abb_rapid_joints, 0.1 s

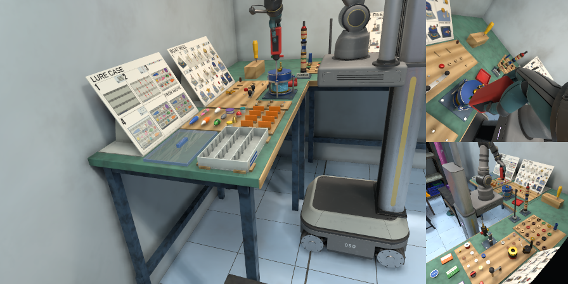R joints -11 9 29 110 -31 90 138, 350 119 1059, -3 -1 -100, 0 -100 1, 36, tips 11 13 104, 17 61 105, 5 62 106. Torso joints 586. Base. Camera 59 1432 1223, 40 -82 -42, -91 -39 -11
MoveAbsJ [-11.3,9.4,29.3,109.5,-30.7,90.5,138.3], vmax, fine, tool0;
g_MoveTo 35.8;
Set_thumb [11.3,13.1,104.3];
Set_index [16.6,60.6,105.1];
Set_middle [4.7,62.2,105.5];
Set_torso [586.4];
Set_base [0.0,0.0,0.0];

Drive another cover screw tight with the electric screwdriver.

MoveAbsJ [-11.4,9.6,29.3,109.6,-30.6,90.3,138.5], vmax, fine, tool0;
g_MoveTo 20.6;
Set_thumb [15.4,50.9,90.4];
Set_index [17.1,35.7,96.2];
Set_middle [4.5,48.8,101.3];
Set_base [0.1,0.0,0.0];
